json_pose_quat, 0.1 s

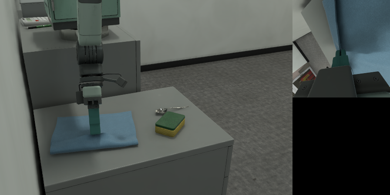R 470 -77 47, 46 -10 -88, -86 19 -47, 2. Camera 1231 -220 524, -83 33 -44, 37 93 0
{"arm": {"position": [0.470, -0.077, 0.047], "rotation": [0.152, -0.608, 0.756, -0.187], "gripper": 0.002}}

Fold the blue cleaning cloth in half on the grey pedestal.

{"arm": {"position": [0.439, -0.070, 0.047], "rotation": [0.174, -0.602, 0.749, -0.214], "gripper": 0.000}}
